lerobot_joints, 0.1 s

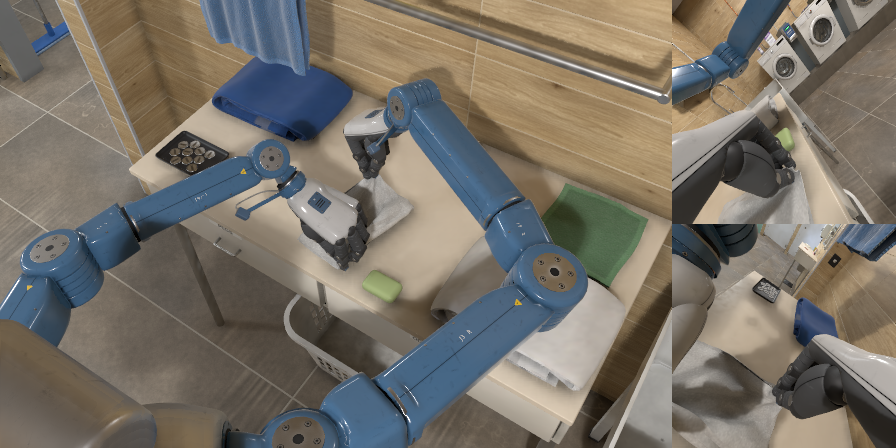R joints 76 65 -68 86 92 -67 -16, 789 -482 968, -6 -4 -100, 82 57 -7, 0, tips 17 62 176, 30 69 177, 5 74 178, -18 71 173, -39 73 155. L joints 81 -11 -86 58 -55 69 102, 595 -381 914, -8 -22 -97, 71 67 -21, 0, tips 20 -56 177, 31 -73 179, 5 -73 178, -18 -70 173, -39 -73 155. Torso joints 310. Camera -199 -312 2051, 62 -5 -79, -16 -98 -7
{"right_j1.pos": 76.1, "right_j2.pos": 65.2, "right_j3.pos": -68.1, "right_j4.pos": 86.3, "right_j5.pos": 92.1, "right_j6.pos": -66.9, "right_j7.pos": -16.4, "right_grip.pos": 0, "right_thumb_x.pos": 17.1, "right_thumb_y.pos": 61.5, "right_thumb_z.pos": 175.6, "right_index_x.pos": 29.7, "right_index_y.pos": 68.9, "right_index_z.pos": 177.4, "right_middle_x.pos": 5.1, "right_middle_y.pos": 73.6, "right_middle_z.pos": 178.0, "right_ring_x.pos": -18.1, "right_ring_y.pos": 70.6, "right_ring_z.pos": 173.1, "right_little_x.pos": -39.4, "right_little_y.pos": 72.5, "right_little_z.pos": 155.4, "left_j1.pos": 80.9, "left_j2.pos": -10.6, "left_j3.pos": -85.6, "left_j4.pos": 58.0, "left_j5.pos": -55.4, "left_j6.pos": 69.3, "left_j7.pos": 101.5, "left_grip.pos": 0, "left_thumb_x.pos": 19.5, "left_thumb_y.pos": -56.0, "left_thumb_z.pos": 176.7, "left_index_x.pos": 31.0, "left_index_y.pos": -73.0, "left_index_z.pos": 178.9, "left_middle_x.pos": 4.9, "left_middle_y.pos": -72.5, "left_middle_z.pos": 178.1, "left_ring_x.pos": -17.7, "left_ring_y.pos": -70.2, "left_ring_z.pos": 172.8, "left_little_x.pos": -39.0, "left_little_y.pos": -73.1, "left_little_z.pos": 155.4, "t1.pos": 309.9}

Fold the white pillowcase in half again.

{"right_j1.pos": 75.9, "right_j2.pos": 65.2, "right_j3.pos": -68.1, "right_j4.pos": 86.2, "right_j5.pos": 92.1, "right_j6.pos": -66.8, "right_j7.pos": -16.6, "right_grip.pos": 0, "right_thumb_x.pos": 24.9, "right_thumb_y.pos": 88.6, "right_thumb_z.pos": 164.2, "right_index_x.pos": 28.1, "right_index_y.pos": 54.5, "right_index_z.pos": 172.0, "right_middle_x.pos": 5.9, "right_middle_y.pos": 67.1, "right_middle_z.pos": 174.3, "right_ring_x.pos": -18.1, "right_ring_y.pos": 70.5, "right_ring_z.pos": 173.1, "right_little_x.pos": -39.0, "right_little_y.pos": 73.4, "right_little_z.pos": 155.4, "left_j1.pos": 80.9, "left_j2.pos": -10.6, "left_j3.pos": -85.6, "left_j4.pos": 58.0, "left_j5.pos": -55.4, "left_j6.pos": 69.3, "left_j7.pos": 101.5, "left_grip.pos": 0, "left_thumb_x.pos": 24.2, "left_thumb_y.pos": -85.7, "left_thumb_z.pos": 165.1, "left_index_x.pos": 28.2, "left_index_y.pos": -54.2, "left_index_z.pos": 171.3, "left_middle_x.pos": 6.0, "left_middle_y.pos": -63.9, "left_middle_z.pos": 173.8, "left_ring_x.pos": -17.7, "left_ring_y.pos": -70.6, "left_ring_z.pos": 172.7, "left_little_x.pos": -39.0, "left_little_y.pos": -73.2, "left_little_z.pos": 155.5, "t1.pos": 309.8}
